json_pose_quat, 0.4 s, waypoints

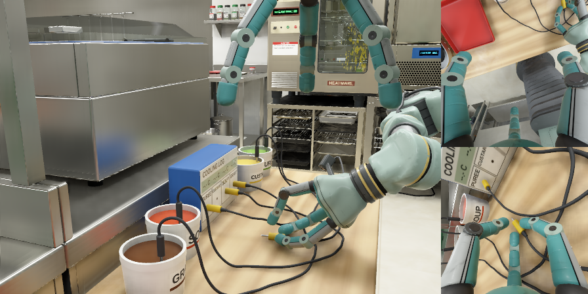R 554 -195 23, 81 -7 -58, -57 4 -82, 21, tips 0 -19 146, 16 9 146, -16 9 146. L 519 44 288, 0 0 -100, 0 -100 0, 142, tips 0 82 147, 71 -41 147, -71 -41 147. Camera 514 453 328, 21 -95 -24, -98 -22 -1
{"right": {"position": [0.554, -0.195, 0.023], "rotation": [0.312, -0.602, 0.652, -0.339], "gripper": 0.021, "thumb": [0.000, -0.019, 0.146], "index": [0.016, 0.009, 0.146], "middle": [-0.016, 0.009, 0.146]}, "left": {"position": [0.519, 0.044, 0.288], "rotation": [0.001, -1.000, 0.000, 0.001], "gripper": 0.142, "thumb": [0.000, 0.082, 0.147], "index": [0.071, -0.041, 0.147], "middle": [-0.071, -0.041, 0.147]}}

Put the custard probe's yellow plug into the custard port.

{"right": {"position": [0.554, -0.196, 0.019], "rotation": [0.312, -0.606, 0.649, -0.338], "gripper": 0.020, "thumb": [0.000, -0.017, 0.146], "index": [0.015, 0.009, 0.146], "middle": [-0.014, 0.008, 0.146]}, "left": {"rotation": [0.001, -1.000, -0.001, 0.002]}}
